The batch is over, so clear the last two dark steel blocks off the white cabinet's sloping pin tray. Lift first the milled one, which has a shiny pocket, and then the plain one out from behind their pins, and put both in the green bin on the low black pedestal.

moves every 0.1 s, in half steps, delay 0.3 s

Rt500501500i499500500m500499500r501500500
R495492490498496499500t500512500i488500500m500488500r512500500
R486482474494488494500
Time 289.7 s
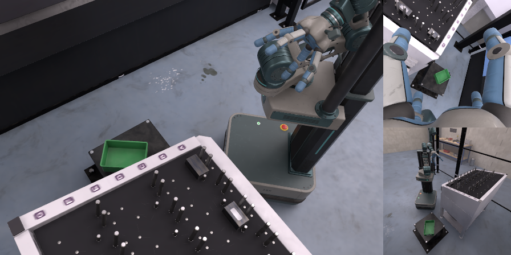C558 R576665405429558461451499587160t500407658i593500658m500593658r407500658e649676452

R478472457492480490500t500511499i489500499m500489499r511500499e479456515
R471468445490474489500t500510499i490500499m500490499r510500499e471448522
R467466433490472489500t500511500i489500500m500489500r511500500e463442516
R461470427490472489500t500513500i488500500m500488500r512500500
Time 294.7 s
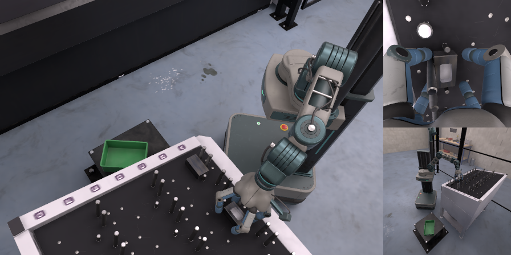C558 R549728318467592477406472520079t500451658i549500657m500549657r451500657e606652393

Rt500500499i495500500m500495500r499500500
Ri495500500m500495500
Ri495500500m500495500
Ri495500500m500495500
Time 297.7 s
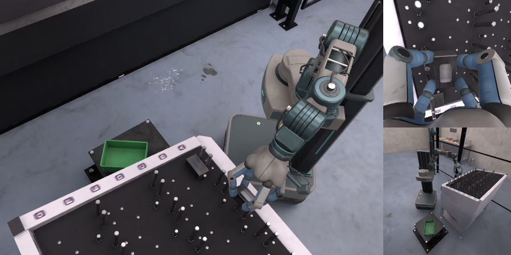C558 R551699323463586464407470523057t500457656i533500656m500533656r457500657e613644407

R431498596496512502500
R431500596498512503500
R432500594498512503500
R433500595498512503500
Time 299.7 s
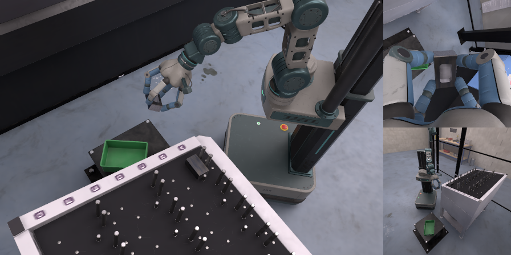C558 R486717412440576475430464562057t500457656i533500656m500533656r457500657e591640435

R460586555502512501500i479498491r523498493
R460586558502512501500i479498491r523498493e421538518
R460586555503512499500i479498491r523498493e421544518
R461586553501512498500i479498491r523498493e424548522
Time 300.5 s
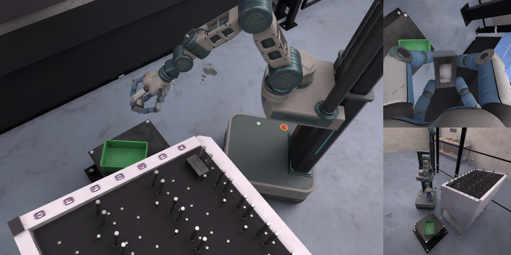C558 R468755436437577488442464573056t500457656i533500656m500533657r457500657e558652443

R497506505i479498491r523498493
Ri479498491r523498492
Ri479498491m499479491r523498492
Ri479498491m499479491r523498493
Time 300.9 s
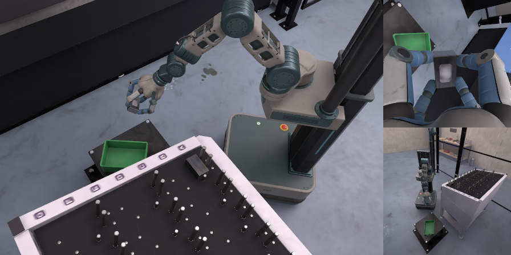C558 R462766444437577492446463576056t500457656i533500656m500533657r457500657e549659446

R500500500i479498491m499479491r523498493
R500504500i479498491m499479491r523498493e503506499
R502512501i479498491m499480491r523498492e503514499
R503520499i479498491m499480491r523498492e503522499
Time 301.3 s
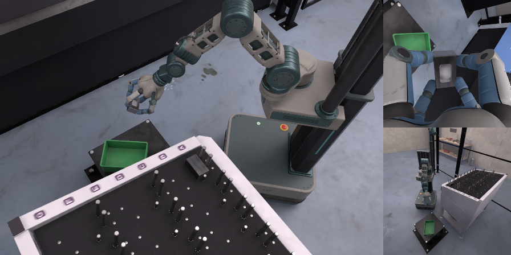C558 R462766443436577492446463576056t500457656i533500656m500533656r457500657e549659446

R501528498i479498492m499480492r523498493e503530499
R502536501i479498492m499480492r523498493e503540499
R502542501i479498492m499480492r523498493e502544501
R502548501i479498491m499480491r523497492e497548501
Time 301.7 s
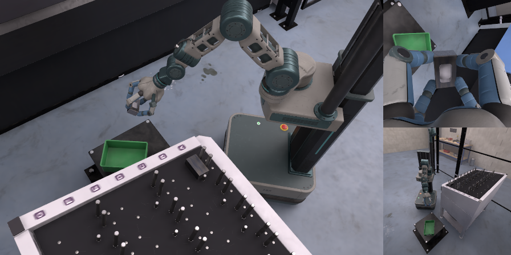C558 R462770443436577492446463576056t500457656i533500656m500533656r457500657e549662446

R502552501i479497491m499480491r523497492e496548502
R500546500i479497491m499480491r523497492e499546502
R502544501i479497491m499480492r523497493e502546501
R500546500i479497491m499480492r523497493e502548501
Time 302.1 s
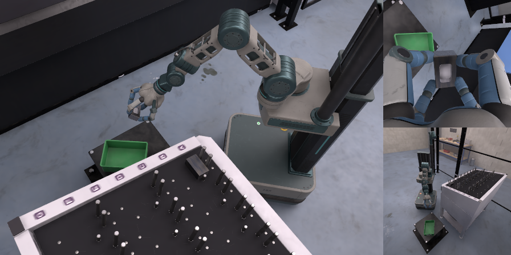C558 R462780444437577492446463576056t500457656i533500657m500533656r457500657e548672446

R501544498i479497491m499480492r523497493e502546501
R501542498i479497491m499480491r523497492e503544499
R502542501i479497491m499480491r523497492e504544501
R502544501i479497491m499480492r523497493e503546499
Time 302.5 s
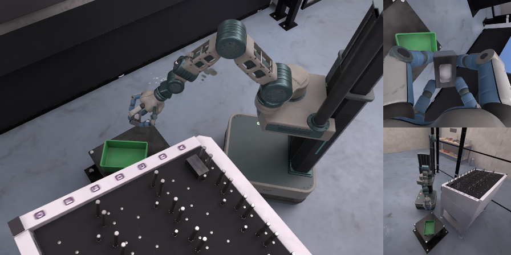C558 R462790443437577492446463576056t500457656i533500657m500533656r457500657e548682446

R502544501i479497491m499480492r523497493e502546501
R502544501i479497491m499480492r523497493e502546501
R500544500i479497491m499480491r523497492e502546501
R500544500i479497491m499480491r523497492e503546499
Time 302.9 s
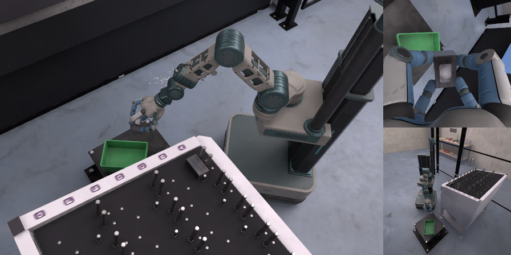C558 R462800443436577492446463576056t500457656i533500657m500533656r457500657e548692446

R501544498i479497491m499480492r523497493e503546499
R502544501i479497491m499480492r523497493e502546501
R502544501i479497491m499480492r523497493e502546501
R502542501i479497491m499480492r523497493e503546499
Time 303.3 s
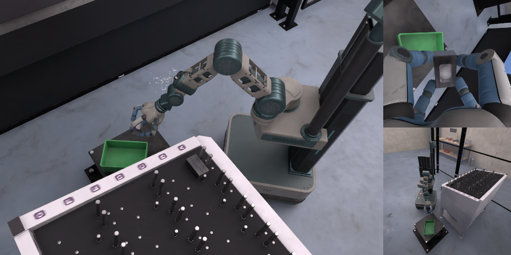C558 R462809443436577492446463576056t500457656i533500657m500533656r457500657e548702446

R501542498i479497491m499480492r523497493e503544499
R500542500i480497491m499480491r523497492e502544501
R502544501i480497491m499480492r523497493e502546501
R502544501i480497491m499480492r523497493e503546499
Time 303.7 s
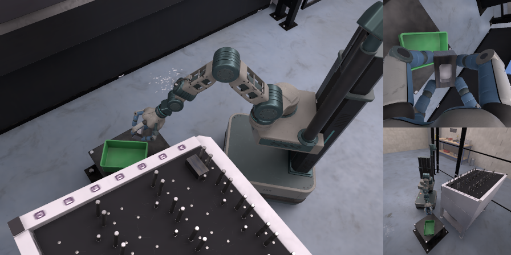C558 R462820443436577492446463576056t500457656i533500657m500533656r457500657e548712446

R501542498i480497492m499480492r523497493e503544499
R500540500i480497492m499480492r523497493e502544501
R502542501i480497492m499480492r523497493e502546501
R502544501i480497492m499480492r523497493e503546499
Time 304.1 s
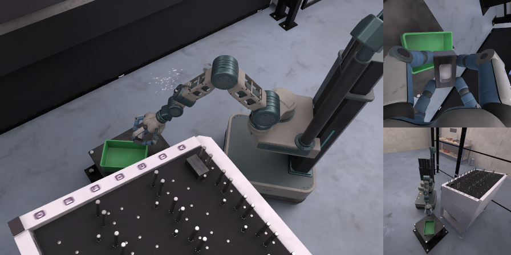C558 R462830443436577492446463576056t500457656i533500656m500533656r457500657e548721446

R502540501i480497492m499480492r523497493e504544501
R500530500i480497492m499480492r523496493e508538498
R502522501i480497492m499480492r523496493e507528500
R501514498i480496492m499480492r523496493e504520498
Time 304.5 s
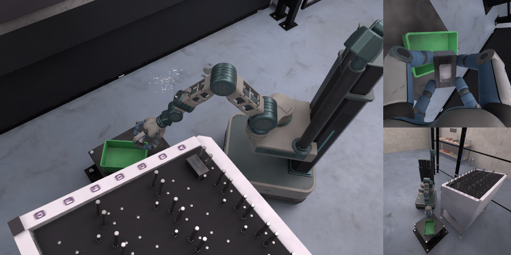C558 R462839443436577492446463576056t500457656i533500657m500533656r457500657e548731446

R502506501i480496492m499480492r523496493
Ri480496492m499480492r523496493
Ri480496492m499480492r523496493
Ri480496492m499480492r523496493
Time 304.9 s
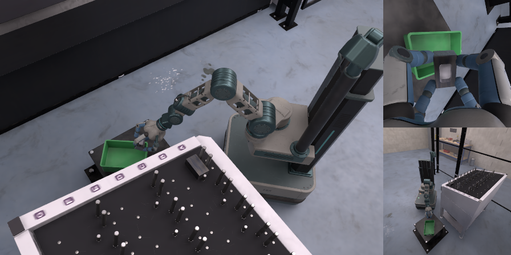C558 R462844443436577492446463576056t500457656i533500657m500533656r457500657e549737446

R500498500i480496491m499480492r523496492
Ri480496491m499480492r523496492
R497502501499500497500i480496492m499480492r523496493
R489514502501500491500i480496492m499481492r523496493
R479526503502500482500i480496492m499481492r523496493
R472538503505500474500i480496491m499481492r523496492
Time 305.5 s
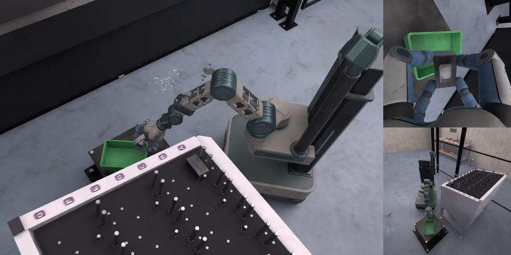C558 R462844443436577492446463576056t500457656i533500656m500533656r457500657e549738446

R466544504506500468500i480496491m499481492r523496492
R463550505506502468500i480496491m499481492r523496492
R462550507506502468500i480496492m498481492r523496493
R463556505505500470500i480496492m498481492r523496493
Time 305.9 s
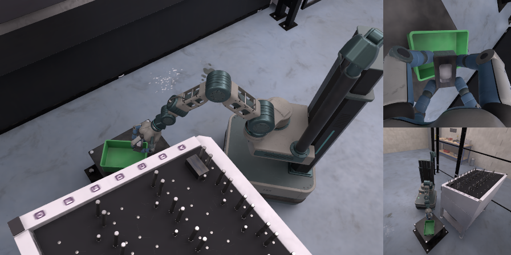C558 R459850444446584493442469575056t500457656i533500656m500533656r457500657e543742446

R463560505504500472500i480496491m498481492r523496492
R469568504504500476500i480496492m498481492r523496492
R473570501502500482500i480496492m498481492r523496492
R480570501502500489500i480496492m498481493r523496493
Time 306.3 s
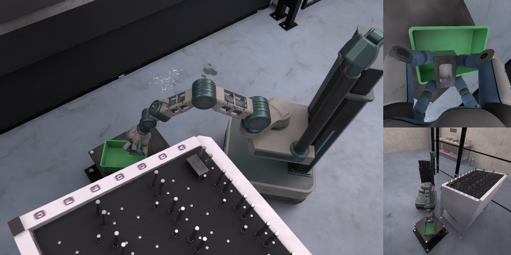C558 R452862445468595498436480574056t500457656i533500656m500533656r457500657e530756447

R486568500502500494500i480496492m498481493r523496493
R489564498t500515496i480496492m498481493r523496493
R491558499500500500500i480496491m498481492r523496492
R494546498i480496492m498481492r523496492
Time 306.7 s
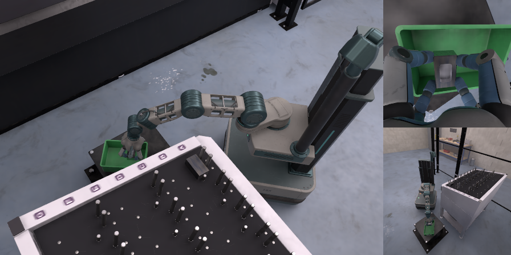C558 R447877446483599500434488574056t500457656i533500656m500533656r457500657e521777449

R497532501500500500500t500514496i480496492m498481492r523496492
R497514501i480496491m498481492r523496492
Ri480496491m498481492r523496492
Ri480496492m498481492r523496492
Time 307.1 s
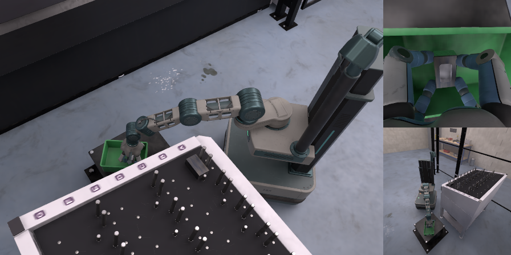C558 R446890445485599501434489574056t500457656i533500657m500533657r457500657e520793451

Ri480496492m498481492r523496492
Ri480496492m498481492r523496492
Ri480496492m498481492r523496492
Ri480496492m498481492r523496492
R498496499i480496492m498481492r523496492
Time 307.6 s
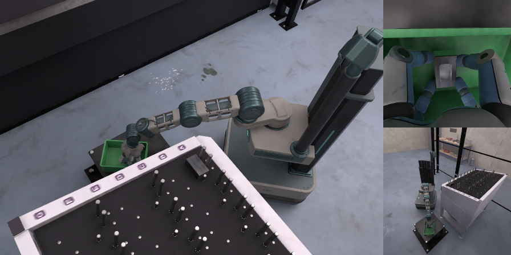C558 R446892446485599501433489574056t500457656i533500657m500533657r457500657e520796451

Ri480496492m498481492r523496492
Ri480496492m498481492r523496492
Ri480496492m498481492r523496492
Ri480496492m498481492r523496492
R500500500t500513496i482497492m499483493r521497493
Rt500506499i492498498m499492498r510498498
Rt500499500i501500500m500501500r499500500
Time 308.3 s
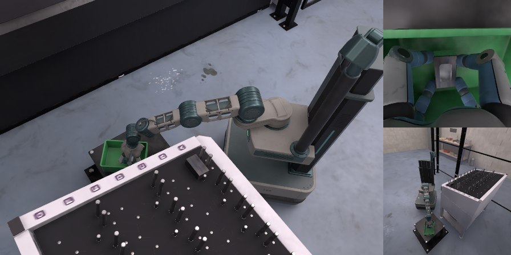C558 R445892445485599501434489574056t500457656i533500657m500533657r457500657e520797451

Rt500497500i503500500m500503500r497500500
Rt500496500i504500500m500504500r496500500
Rt500492500i515500500m500515500r493500500
Rt500491501i517500500m500517500r492500500
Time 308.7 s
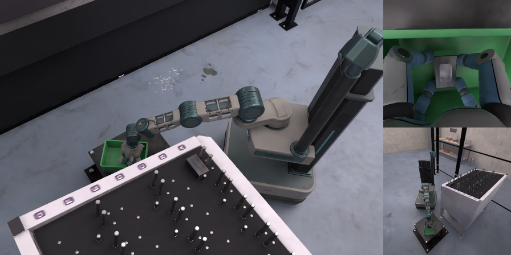C558 R445893445485599501433489574059t500456657i534500657m500534657r456500657e520797452

Rt500495501i512500500m500512500r495500500
R500500500t500502500i504500500m500504500r501500500
R500486500t500504500
R500466500
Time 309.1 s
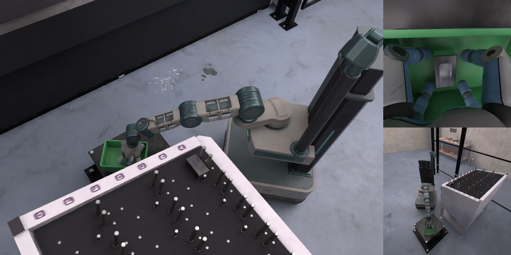C558 R445892445485599501434489574082t500447657i548500657m500548657r448500657e520797452

R503440499
R506424502499500502500
R512408503498500506500e516392487
R517404506498500511500e530390486
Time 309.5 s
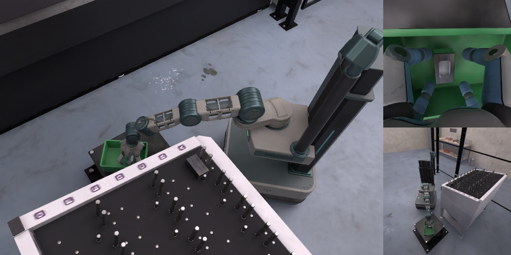C558 R445888445485599501433489574081t500450657i550500657m500550657r450500657e520793451

R527402510497500515500e546382492
R535402516497500519500
R542402520496500524500
R548406522497500527500
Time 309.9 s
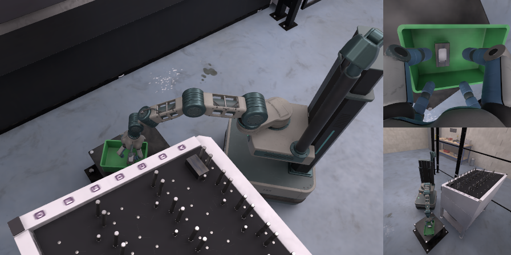C558 R448869446478598499434486574080t500450657i550500657m500550657r450500657e523771448

R550408526496500528500
R551408524495500530500
R549412524493500529500
R546416521494498527500
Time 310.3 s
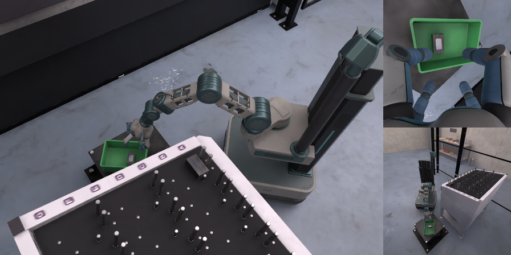C558 R456849450460592497438475574080t500450657i550500657m500550657r450500657e536747449

R537430520495498523500
R529444514496500517500
R517468511498500511500
R508486503
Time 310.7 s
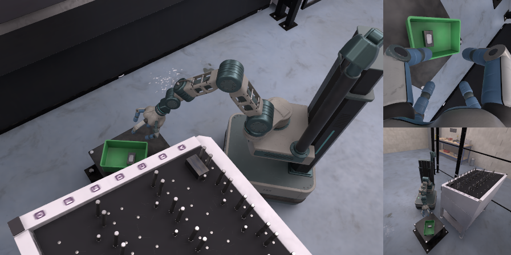C558 R465830455441581493444466575080t500450657i550500657m500550657r450500657e555731451

hold
hold
hold
hold
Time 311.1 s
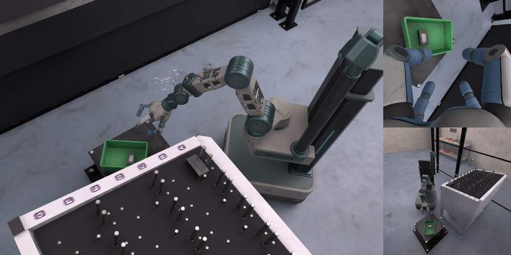C558 R468824456436576492446463576080t500450657i550500657m500550657r450500657e562727451

hold
R501502503
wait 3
R500498500
R500492500e502496497
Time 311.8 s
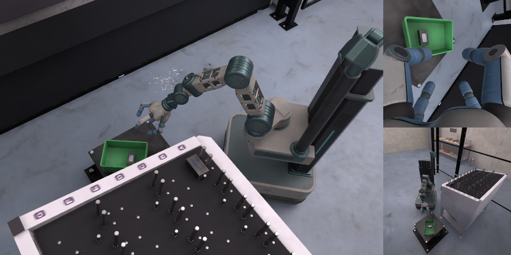C558 R468824457436577492446463576080t500450657i550500657m500550657r450500657e562727451

R500482500e502486497
R501472498e501472498
R500464500e500462500
R500454500e501456498
R500446500e504452498
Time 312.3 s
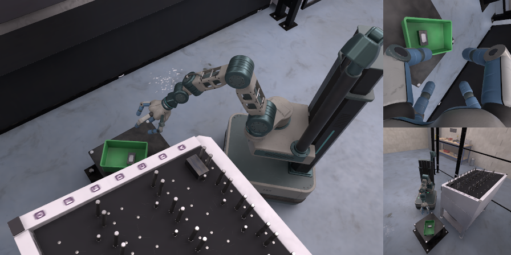C558 R468822457436577492446463576080t500450657i550500657m500550657r450500657e563726451

R500444500e506450499
R499450502e502454501
R500458500e500456500
R500458500e500456500
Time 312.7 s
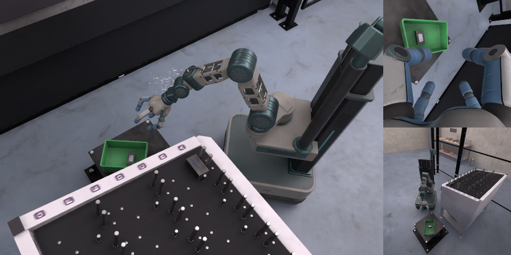C558 R468812457436577492446463576080t500450657i550500657m500550657r450500657e563717451

R500458500e500458500
R502460501e499458502
R500458500e500458500
R500458500e500458500
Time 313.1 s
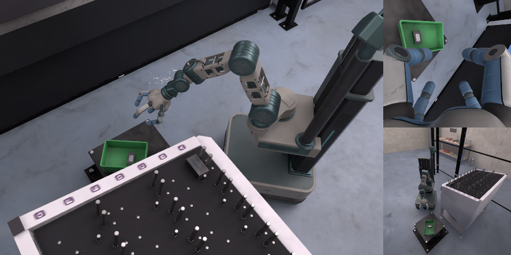C558 R468802457436577492446463576080t500450657i550500657m500550657r450500657e563707451

R500458500e500458500
R500460500e498458499
R500454500e500456500
R500458500e500456500
